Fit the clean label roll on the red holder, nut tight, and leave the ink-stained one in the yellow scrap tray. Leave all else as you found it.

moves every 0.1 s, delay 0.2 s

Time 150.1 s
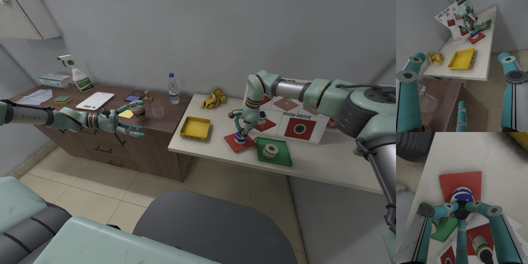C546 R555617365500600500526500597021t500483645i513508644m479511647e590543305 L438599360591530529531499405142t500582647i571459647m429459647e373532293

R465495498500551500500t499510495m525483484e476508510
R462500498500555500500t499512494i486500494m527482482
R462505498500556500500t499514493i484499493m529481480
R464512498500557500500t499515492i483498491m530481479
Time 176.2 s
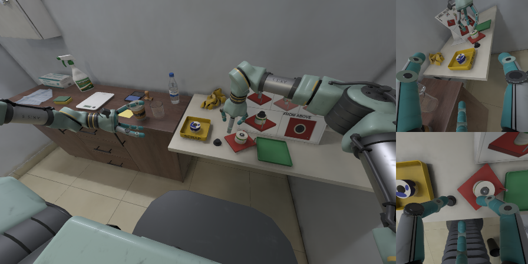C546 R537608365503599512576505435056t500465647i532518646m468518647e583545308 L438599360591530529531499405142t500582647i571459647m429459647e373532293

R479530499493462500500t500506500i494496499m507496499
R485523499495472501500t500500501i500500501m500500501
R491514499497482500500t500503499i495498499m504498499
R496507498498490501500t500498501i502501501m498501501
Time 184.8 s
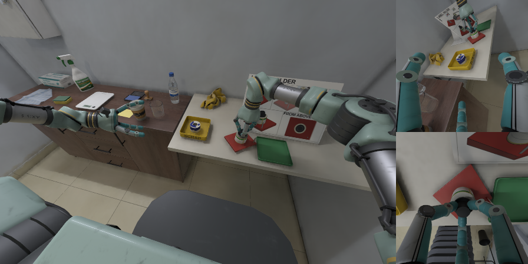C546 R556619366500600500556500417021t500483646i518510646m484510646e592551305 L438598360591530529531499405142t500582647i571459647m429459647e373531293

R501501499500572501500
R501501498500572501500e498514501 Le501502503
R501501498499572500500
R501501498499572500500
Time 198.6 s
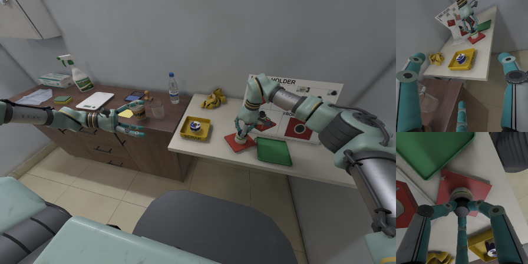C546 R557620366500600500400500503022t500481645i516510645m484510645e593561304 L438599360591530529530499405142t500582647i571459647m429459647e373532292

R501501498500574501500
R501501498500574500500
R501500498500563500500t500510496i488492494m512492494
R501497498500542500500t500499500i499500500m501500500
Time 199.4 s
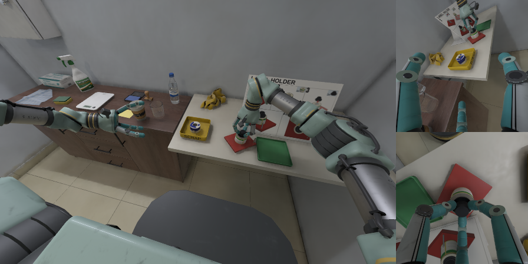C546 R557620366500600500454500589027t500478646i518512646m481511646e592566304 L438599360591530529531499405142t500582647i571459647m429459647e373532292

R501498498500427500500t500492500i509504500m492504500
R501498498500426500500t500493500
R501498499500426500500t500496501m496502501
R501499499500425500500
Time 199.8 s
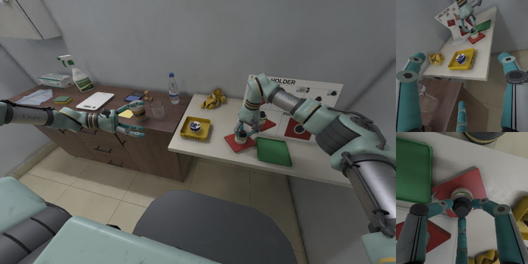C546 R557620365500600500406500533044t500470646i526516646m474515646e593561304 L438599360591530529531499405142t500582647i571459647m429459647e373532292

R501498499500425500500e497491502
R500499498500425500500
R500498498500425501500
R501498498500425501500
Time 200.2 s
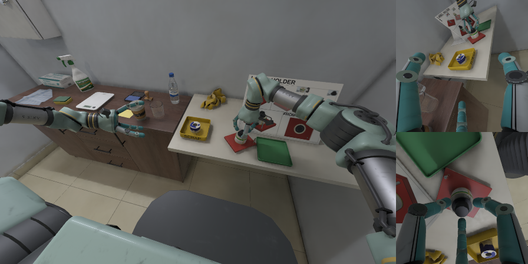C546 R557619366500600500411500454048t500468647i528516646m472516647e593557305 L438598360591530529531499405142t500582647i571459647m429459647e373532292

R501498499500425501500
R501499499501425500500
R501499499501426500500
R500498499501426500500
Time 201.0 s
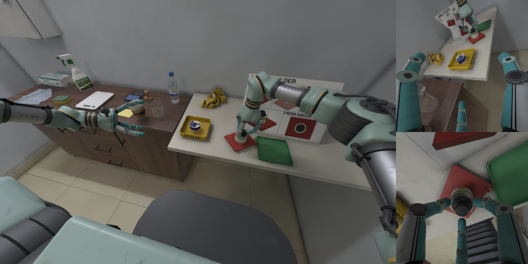C546 R557618366500600500552500415048t500468647i528516646m472516647e592550305 L438597360591530529531499405142t500582647i571459647m429459647e373531292

R501499499500425500500
R501499499500425500500
R500499499500425501500
R500499498500425501500
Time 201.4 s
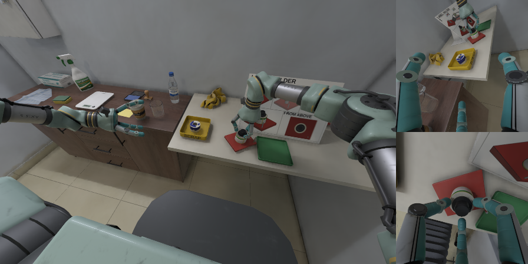C546 R557618366500600500598500479048t500468647i528516646m472516647e591547305 L438597360591530529531499405142t500582647i571459647m429459647e373531292

R501498498501425501500
R501498498501425500500
R501499498501438500500t500509500i494496500m507496500
R501499498500459500500t500512500i491494500m511494500
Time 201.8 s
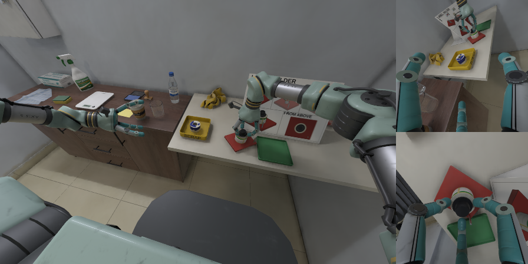C546 R557618366500600500582500557048t500468647i528516646m472516647e591545305 L438597360591530529531499405142t500582647i571459647m429459647e373531292

Rt500513500i490494501m511494500
Rt500506500i491495500m505497500
R501499499500498500500i496498500m504497500
Rt500505498i495497498m506497498
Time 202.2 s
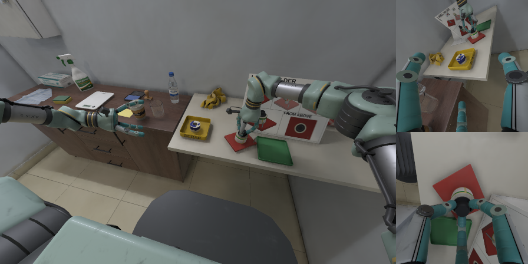C546 R557618365500600500557500582026t500480647i519511647m482511647e591545305 L438597360591530529531499405142t500582647i571459647m429459647e373531292

Rt500512495i488493494m514492493
Rt500516492i482490490m519490489
R500499499500504500500t500515493i484491491m517491490
R500499499500523500500e498508502
R500500499500545500500t500517492i480489488m520489488
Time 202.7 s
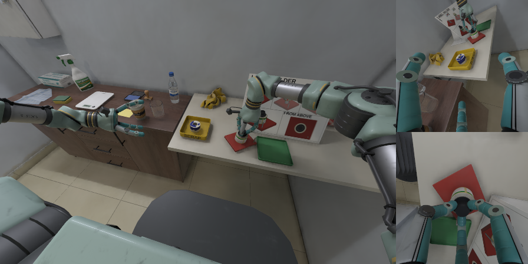C546 R557618366500600500556500583022t500481647i518510647m483509646e591545305 L438597360591530529531499405142t500582647i571459647m429459647e373531292

R501500499500564500500t500519490i477487485m523487485
R501500499500572500500t500521488i475485483m526485483
R501500499500575500500
R501500499500575500500t500521489
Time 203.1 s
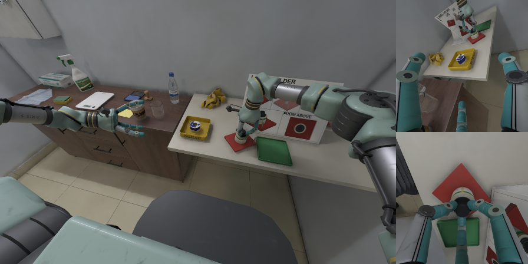C546 R557619366500600500587500549022t500482646i517510646m484509646e591548305 L438598360591530529530499405142t500582647i571459647m429459647e373532292

R501500499500575500500
R501500498500576500500
R501500498500576500500
R502500498500576500500
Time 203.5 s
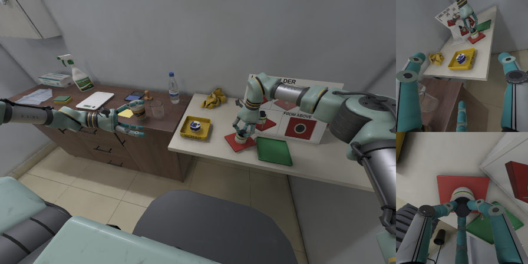C546 R557619366500600500595500470021t500482646i517510646m484509646e592550305 L438598360591530529531499405142t500582647i571459647m429459647e373532292

R502500498500575500500
R502500498500575500500
R501500498500576500500
R501500498499576500500e498513502
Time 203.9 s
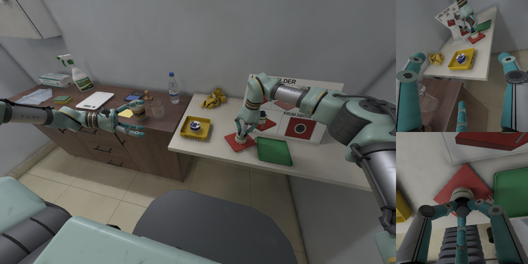C546 R557619366500600500543501410021t500482646i517509646m484509646e593552305 L438598360591530529531499405142t500582647i571459647m429459647e373532292

R501500497499576500500
R501500497499576500500
R501500497500576500500
R501500497500575500500
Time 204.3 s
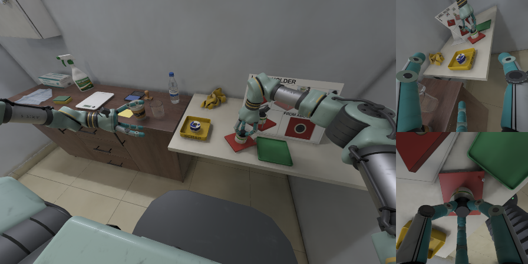C546 R557619366500600500462500407021t500482646i517509646m484509646e593555304 L438598360591530529531499405142t500582647i571459647m429459647e373532292

R501500497500575500500
R501500497499575501500
R500500497499576501500
R500500497500576501500e496518501
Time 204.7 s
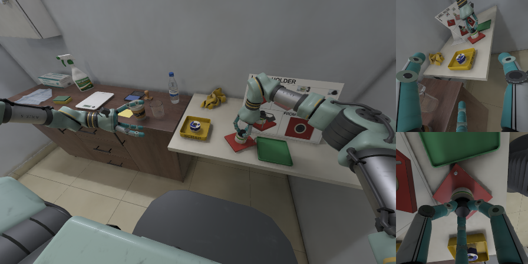C546 R557619366500600501407500464021t500482646i517510646m483509646e593558304 L438598360591530529531499405142t500582647i571459647m429459647e373532292

R500500497500576500500
R500500497500575500500m526487484
R500500497499575500500
R500500498500572501500t500516493i481488489m520490489
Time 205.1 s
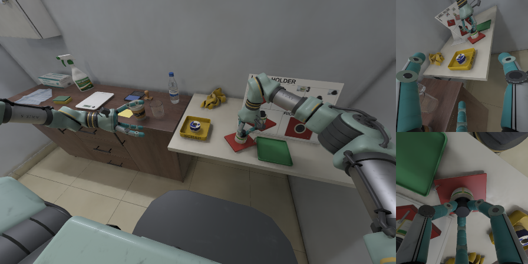C546 R557619366500600500411500545021t500482646i517510646m484509646e593563304 L438598360591530529531499405142t500582647i571459647m429459647e373532292

R499498498500553501500t500505498i493496497m507496497
R499497498500528500500t500499500i500501500m499500500
R499497498500490500500t500498500i501501500m498500500
R499497498500460500500t500497500i502501500m497501500
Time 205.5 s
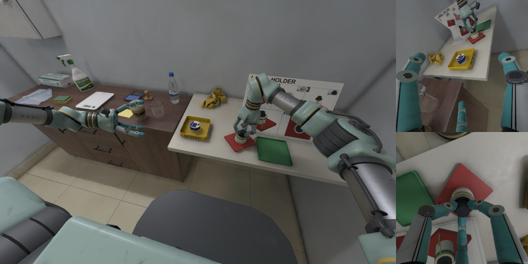C546 R557619366500600500462500593023t500481646i518510646m483510646e592566304 L438598360591530529531499405142t500582647i571459647m429459647e373532292

R500498499500439500500t500496500i503502500m497501500
R500498499500430500500t500489500i509505500m491506500
R501499498500427500500i507504500m492506500
R501498499500426500500m494504500
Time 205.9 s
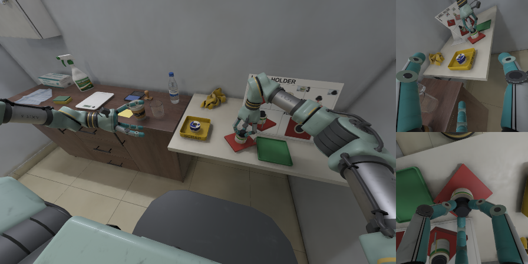C546 R557619365500600500430500571031t500477647i521512647m479511647e592563304 L438598360591530529531499405142t500582647i571459647m429459647e373532292

R501499498500426500500m498502500
R501498499500426500500i501501500
R501499498500426501500
R501498499500426501500
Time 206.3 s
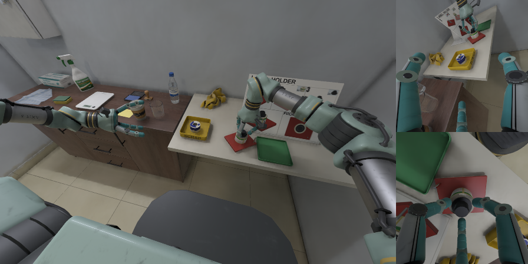C546 R557619366500600500400500499047t500468647i527515647m472516647e593558305 L438598360591530529531499405142t500582647i571459647m429459647e373532292

R501498498500426501500
R501498499501426500500
R500498499501426500500
R501499498501426500500e497495502
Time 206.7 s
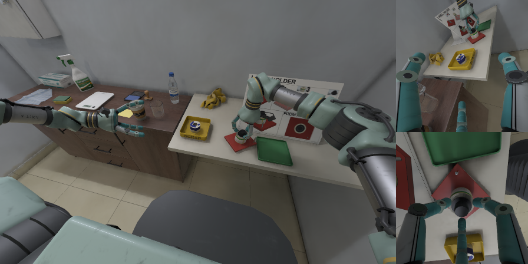C546 R557619365500600500432499427047t500468647i527516647m472516647e593555305 L438598360591530529531499405142t500582647i571459647m429459647e373532292

R500499498500426500500
R501499498500426500500
R501499498500426500500
R501498499500426500500
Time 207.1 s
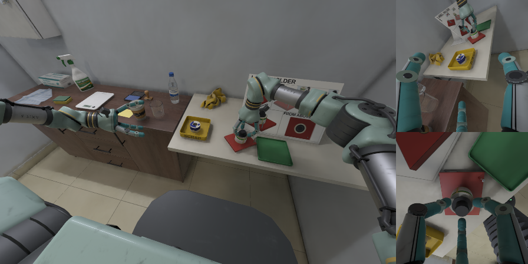C546 R557619365500600500506500400047t500468647i527516647m472516647e593552305 L438598360591530529531499405142t500582647i571459647m429459647e373532292

R500498499500425500500
R500498499500425500500
R500499498500426500500
R501499498501426501500
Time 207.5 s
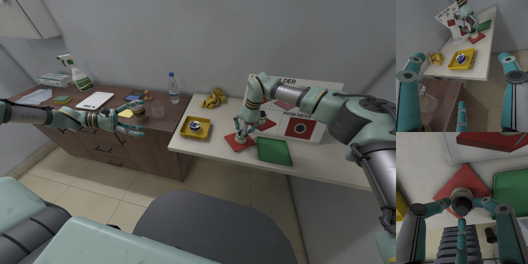C546 R557619366500600500577500436047t500468647i527516647m472516647e592549305 L438598360591530529531499405142t500582647i571459647m429459647e373532292

R501499498500426501500
R501499498500426500500
R501499499500426500500
R500499499500430500500t500504500i497498500m504498500
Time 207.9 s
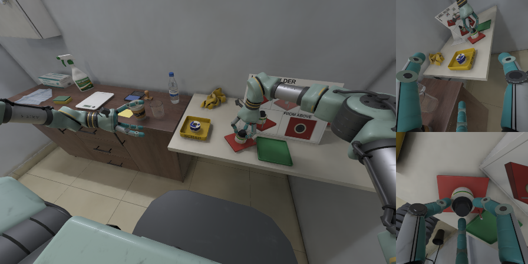C546 R557619365500600500599500511047t500468647i527516647m472516647e592547305 L438598360591530529531499405142t500582647i571459647m429459647e373532292

R501499499500448500500t500512500i490494500m511494500
R501499498500470500500t500512500i490494500m511494500
Rt500510500i490494500m510494500
Rt500506498i493496497m508495497
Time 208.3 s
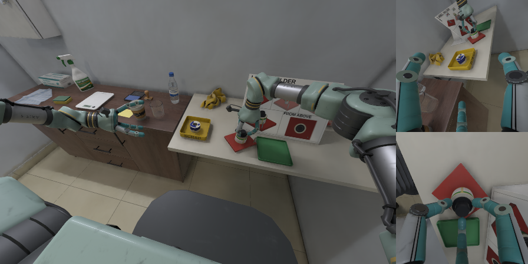C546 R557619366500600500569500573034t500475647i523513647m478513647e591546305 L438598360591530529531499405142t500582647i571459647m429459647e373532292

Rt500512494i484490491m516491491
Rt500520489i475486483m525486483
Ri475486483
Rt500517491i478488487m521488486
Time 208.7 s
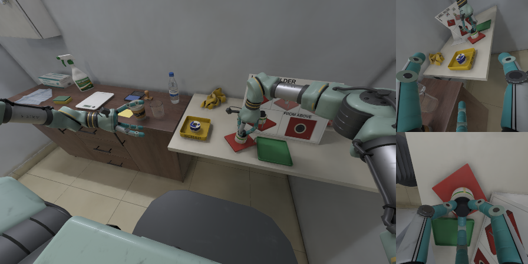C546 R557619365500600500564500577023t500481646i518510646m483510646e591546305 L438598360591530529531499405142t500582647i571459647m429459647e373532292

R501498498501511500500t500513494i483491491m517490490
R501500498501531500500
R500501498500551500500e499511501
R500501498500564501500
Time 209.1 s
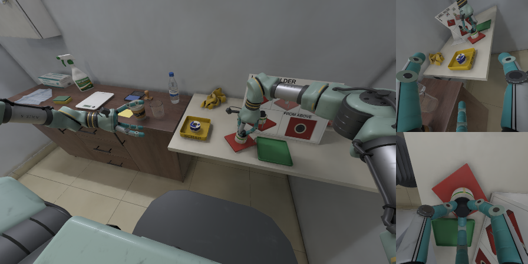C546 R557619365500600500571500570022t500481646i518509646m484510646e591546305 L438598360591530529531499405142t500582647i571459647m429459647e373532292

R500501499500568501500
R500501499500570500500t500515492i479490488m519487488
R500501499500570500500t500517491i476489486m521486486
R500501499500570500500t500519490i474488484m523485484
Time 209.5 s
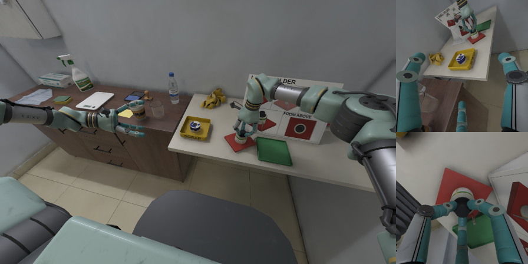C546 R557620366500600500600500507022t500481646i518509646m484510646e592549305 L438598360591530529531499405142t500582647i571459647m429459647e373532292

R500501498500570500500
R500501498500570500500
R500501498500570500500i475488485
R500501498500571500500
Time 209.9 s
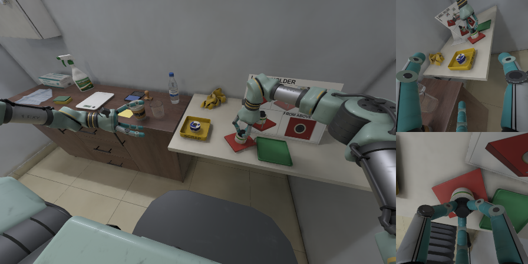C546 R557620366500600500577500436022t500482645i518509646m484510646e592551305 L438598360591530529531499405142t500582647i571459647m429459647e373532292

R500501498500571500500
R500501498500570500500
R501501499500570501500
R501501499500570501500
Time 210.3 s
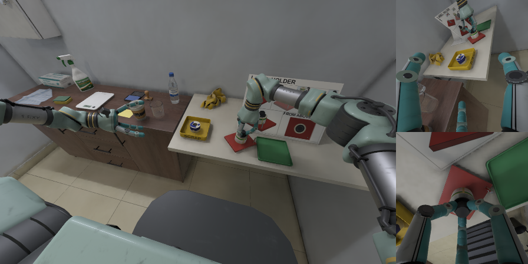C546 R557620366500600500510500401022t500482645i518509646m484510646e592553305 L438598360591530529531499405142t500582647i571459647m429459647e373532292

R501501498500570501500e497514501 Le501501502
R500501498499570500500
R500502498499564500500
R500502499499554500500
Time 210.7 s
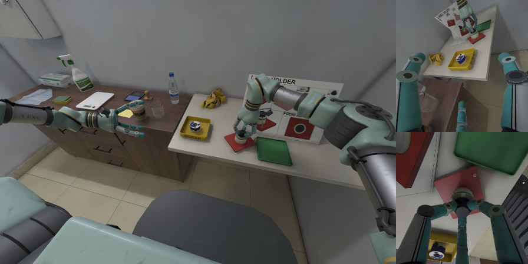C546 R557620366500600500439500421022t500482645i518509646m484510646e593556305 L438598360591530529531499405142t500582647i571459647m429459647e373532292

R500502498500543500500i474489485m523484484
R500502498500537500500
R500502498500534500500
R500502499500533500500
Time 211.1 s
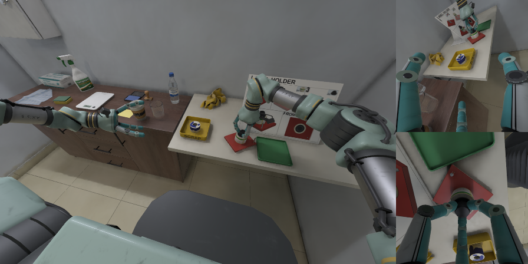C546 R557620366500600500407500464022t500482645i518509646m484510646e593558305 L438598360591530529531499405142t500582647i571459647m429459647e373532292

R500502498500533500500
R501502498500533500500i472492485m521482485
R501502498500533500500
R501502498500533500500i471494485m520481485
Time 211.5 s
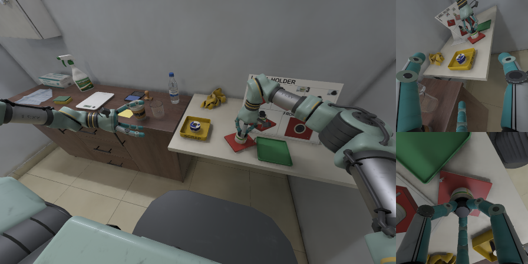C546 R557620366500600500400500499022t500482645i519507645m486511645e593560305 L438598360591530529531499405142t500582647i571459647m429459647e373532292

R500502498500533500500
R500502498500534500500i470496484m519479484
R500502498500534500500
R500502498500534501500i469498484m517476485
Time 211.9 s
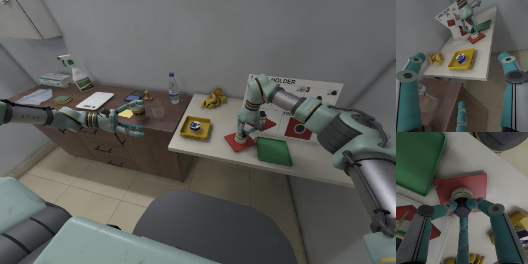C546 R557620366500600500406500534022t500482645i520506645m487514645e593561305 L438598360591530529531499405142t500582647i571459647m429459647e373532292

R500502498500534501500t501519490m514474485
R500502497500534501500t501519490i469498484m513472485
R500502497500531500500t501519490i468500484m511469485
R501501499500524500500t501519490i471502486m511467484
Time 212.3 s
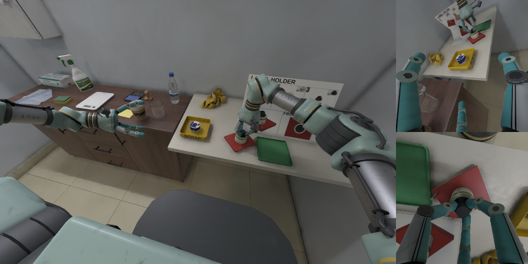C546 R557620366500600500424500565021t500481645i518505645m490517645e592563305 L438598360591530529531499405142t500582647i571459647m429459647e373532292

R502501500500518500500t501518491i473504487m511465484
R503501500500514501500t501519491i473505488
R503501500501513500500t501519490i473506488e497507501
R503501500501513500500t501519490i473507488
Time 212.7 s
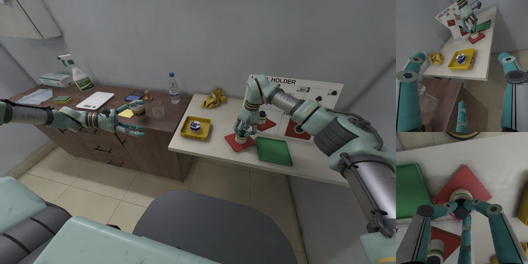C546 R557620366500600500440500580020t500482645i516503644m490518644e592564305 L438598360591530529531499405142t500582647i571459647m429459647e373532293

R503501500500516500500t501519490i472507487
R503501500500523500500t501519490
R503501500500523500500t501519490
R503501500501518500500t502519490
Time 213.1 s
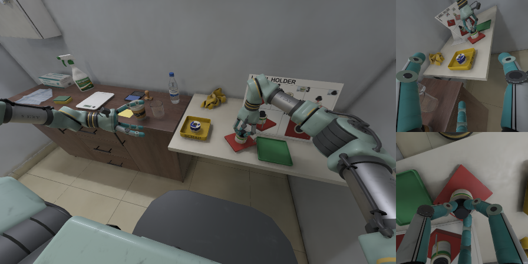C546 R557620366500600500452500588021t500482645i516503644m491519644e592565305 L438598360591530529531499405142t500582647i571459647m429459647e373532293

Rt502519490
Rt502519490
Rt502519490i470509486
Rt502519490
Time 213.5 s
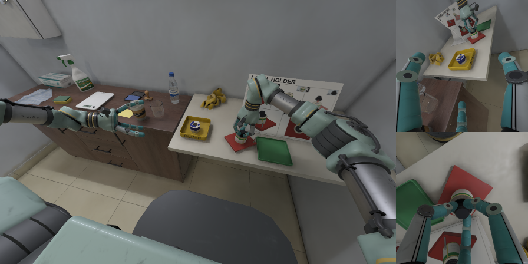C546 R557620366500600500465500594021t500482645i517501644m490518645e592566305 L438598360591530529531499405142t500582647i571459647m429459647e373532293

R503501500500500500500t501514493i477505490m509472488
R503500500500495500500t500505498i493500498m505491497
R503499500500487500500t500499500i501501500m499500500
R502498500500474500500t500498500i502502500m498501500
R501497499500460500500t500497500i502503500m496501500
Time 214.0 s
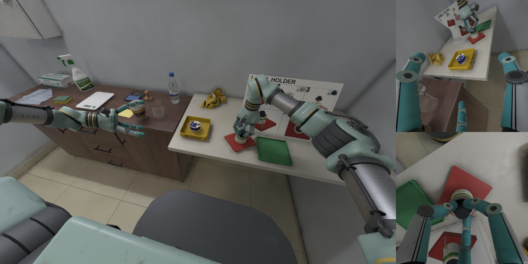C546 R557620366500600500463500593022t500481645i518500644m490519645e592566305 L438598360591530529531499405142t500582647i571459647m429459647e373532293

R501497499501445500500t500496500i502503500m496502500
R500496499501435501500t500490500i509509501m487501501
R500497498500428501500t500491501i510511502m487498502
R500497498500425500500i506511502m489497502
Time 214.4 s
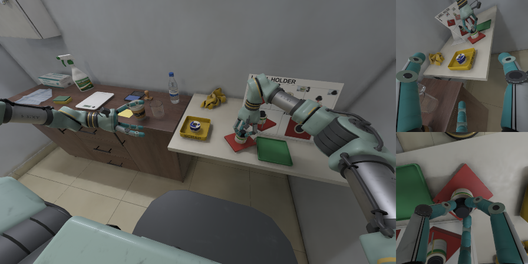C546 R557620365500600500427500568030t500477645i522504645m487521645e593563304 L438598360591530529531499405142t500582647i571459647m429459647e373532292

R501499498500424500500t500497501i501506501m494497501
R501498499501428500500t500503500i495501500m501495500
R501499499500447500500t500511500i489495500m509492500
R501498499500469500500t500511500i489495500
